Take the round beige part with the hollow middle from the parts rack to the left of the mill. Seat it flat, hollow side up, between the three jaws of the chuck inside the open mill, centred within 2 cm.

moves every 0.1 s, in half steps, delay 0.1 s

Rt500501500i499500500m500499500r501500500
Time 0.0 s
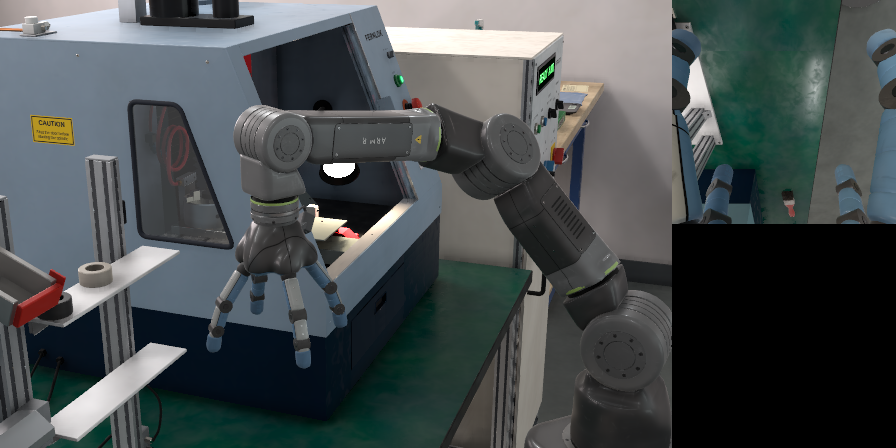C518 R483623523500600500541500409150t500414647i586500647m500586647r414500647e557580573

Rt500503500i495500501m500495501r505500501
Rt500523507i483500505m500483505r517500505
Rt500524507i483500505m500483505r517500505
Rt500521505i483500504m500483504r517500504
Rt500509501i486500502m500482503r514500502
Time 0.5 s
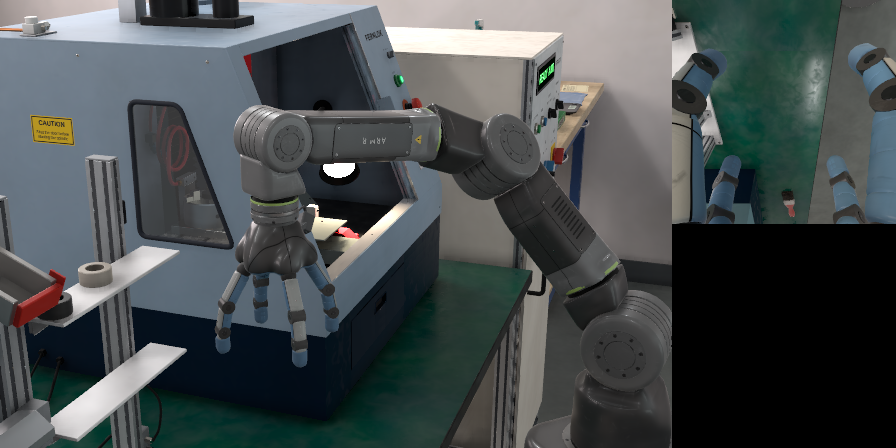C518 R483623523500600500541500409119t500436653i571500651m500571651r429500651e557580573

Rt500505500m500482502
Rt500504499i492500500m500482501r508500500
Rt500505498i494500499m500482499r506500499
Rt500507498i495500499m500483499r505500499
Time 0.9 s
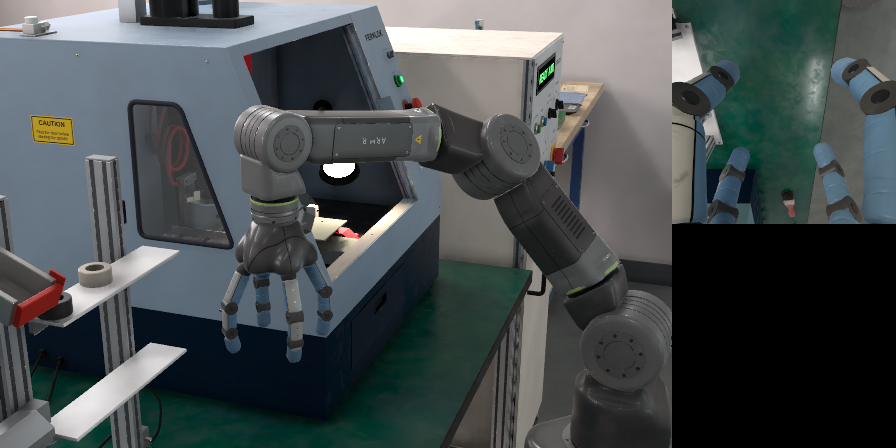C518 R483623523500600500541500409090t500444653i558500652m500550653r442500652e557580573

Rt500510498i495500499m500483498r505500499
Rt500512497i495500499m500483497r505500499
Rt500511496i495500499m500483496r505500499
Rt500508496i495500498m500484495r505500498
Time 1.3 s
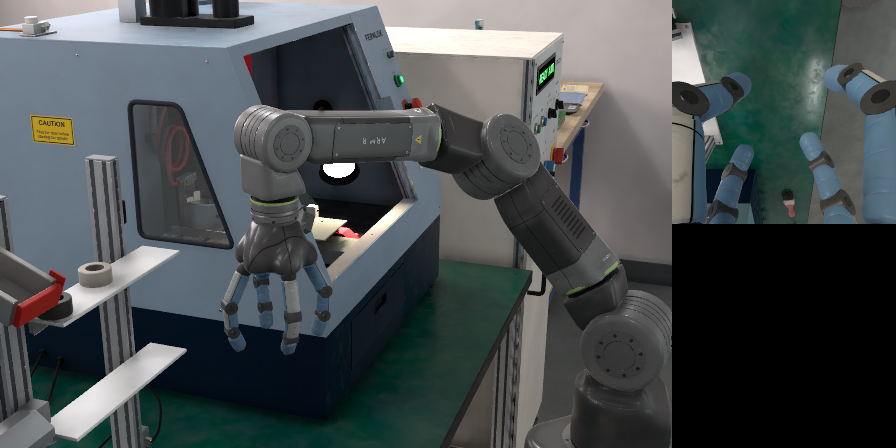C518 R483623523500600500541500409052t500458649i551500651m500527650r449500651e557580573

Ri495500498m500484494r505500498
Rt500502499i495500498m500485493r505500498
R497494500502498501500i495500498m500485493r505500498
R496486499504494505500i495500498m500486492r505500498
